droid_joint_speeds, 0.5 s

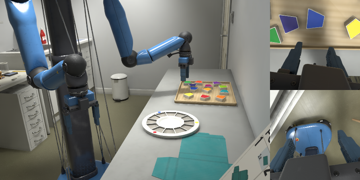R joints -12 4 110 0 -113 12, 439 -142 87, 0 0 -100, 0 -100 0, 94. L joints 62 5 107 0 -113 -32, 255 550 87, 0 0 -100, 50 -87 0, 54. Torso joints 735. Camera 1193 -393 474, -80 51 -32, 55 83 -6

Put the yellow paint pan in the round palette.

[0.00, 0.00, 0.00, 0.00, 0.00, 0.00, 0.00, -0.32, -0.02, -0.09, 0.01, 0.10, -0.39, 0.43, 0.000]
